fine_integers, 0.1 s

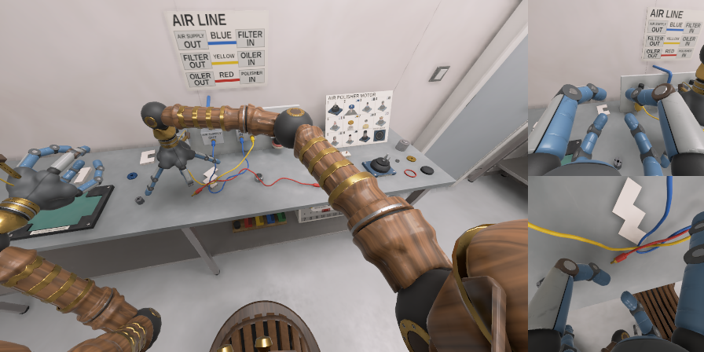R 664 226 121, -1 -1 -100, -89 -46 1, 34, tips 0 -27 163, 146 0 157, -1 27 163, -146 0 158. L 620 481 309, 99 -15 -5, -7 -70 71, 54, tips 0 37 179, 37 0 179, 0 -37 179, -37 0 179. Base. Camera 116 -9 669, 68 -12 -73, -17 -99 0
66413,22628,12072,26675,-16322,-25,3376,0,-2650,16252,14618,-11,15735,-53,2685,16269,-14565,-12,15769,61967,48060,30924,18210,5927,16192,5430,0,3693,17874,3694,-12,17873,23,-3697,17883,-3695,29,17872,0,0,0

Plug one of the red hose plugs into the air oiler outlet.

66078,22983,8510,26790,-16322,59,3414,0,-2713,16252,14612,-10,15742,-53,2755,16312,-14571,-12,15762,61804,49370,30996,18213,5933,16170,5435,0,3679,17869,3732,-11,17880,16,-3687,17887,-3746,29,17891,9,-1,2
